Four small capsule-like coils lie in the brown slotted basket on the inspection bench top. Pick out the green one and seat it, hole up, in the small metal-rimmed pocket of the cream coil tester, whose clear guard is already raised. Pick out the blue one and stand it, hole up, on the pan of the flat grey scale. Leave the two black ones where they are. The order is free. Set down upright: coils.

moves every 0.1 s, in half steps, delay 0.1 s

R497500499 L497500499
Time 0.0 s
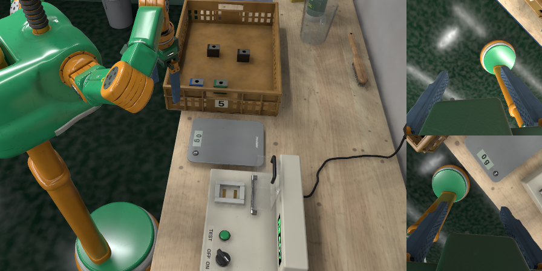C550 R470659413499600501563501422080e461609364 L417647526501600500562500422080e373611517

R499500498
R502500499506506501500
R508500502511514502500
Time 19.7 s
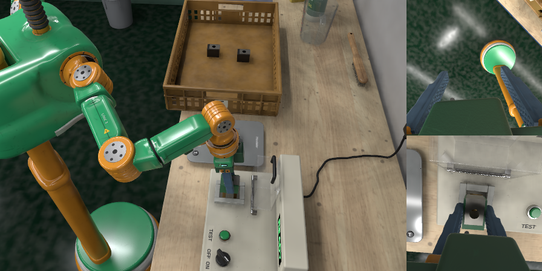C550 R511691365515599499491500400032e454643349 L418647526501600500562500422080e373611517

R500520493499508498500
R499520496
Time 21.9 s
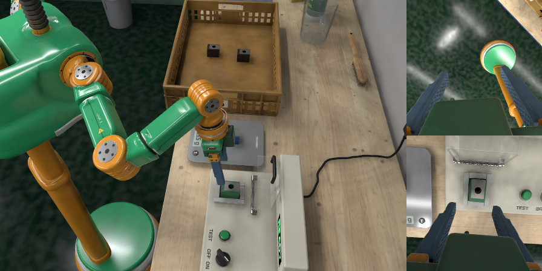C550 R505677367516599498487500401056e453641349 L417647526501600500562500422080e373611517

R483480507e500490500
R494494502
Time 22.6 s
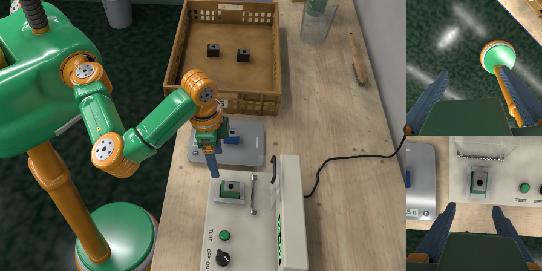C550 R502674368515599498487500401056e453639349 L418647526501600500562500422080e373611517

R496498505
hold
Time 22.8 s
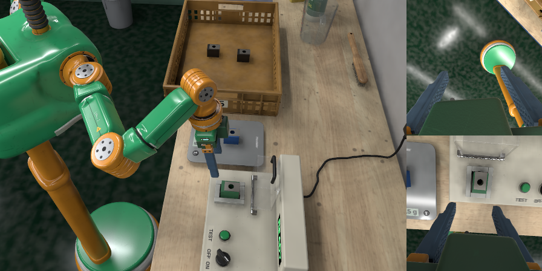C550 R502673368515599498487500401056e453639349 L418646526501600500562500422080e373611518

hold
hold
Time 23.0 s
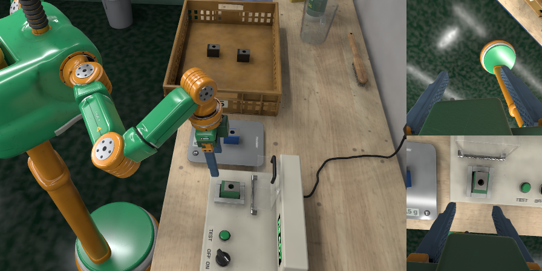C550 R502673368515599498487500401056e453639349 L418647526501600500562500422080e373611518

hold
hold
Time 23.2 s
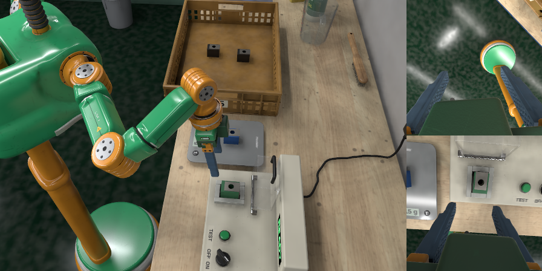C550 R502673368515599498487500401056e453639349 L418647526501600500562500422080e373611518

hold
hold
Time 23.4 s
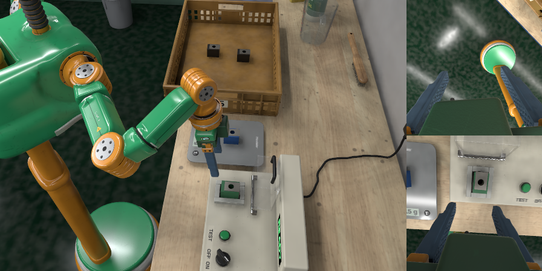C550 R502673368515599498487500401056e453639349 L418646526501600500562500422080e373611518

hold
hold
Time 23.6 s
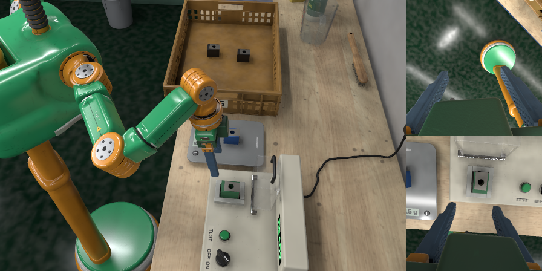C550 R502673368515599498487500401056e453639349 L418647526501600500562500422080e373611518

done
